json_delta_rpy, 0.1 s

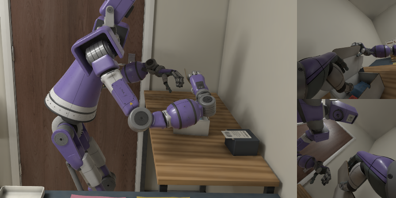R 462 -31 240, -2 94 -34, -23 33 92, 42, tips 15 19 124, 21 76 125, 4 75 125, -12 76 121. L 394 145 164, 30 -67 -68, -62 40 -67, 42, tips 15 -18 124, 21 -75 125, 4 -75 126, -13 -76 122. Base. Camera 222 -1705 748, 2 94 -33, 100 0 6

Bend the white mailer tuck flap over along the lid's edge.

{"right": {"grip": 0.42}, "left": {"position": {"x": 0.6, "y": -7.7, "z": -4.9}, "rotation": {"roll": 0.6, "pitch": 2.3, "yaw": 2.1}}}
